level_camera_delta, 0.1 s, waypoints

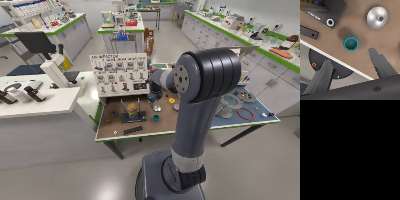R 33 538 440, 0 100 0, 57 0 82, 68. Base. Head -6 49. Camera 751, 0 75 66, 100 0 0

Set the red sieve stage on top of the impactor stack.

R570530520500501499500 B499500500 E499499
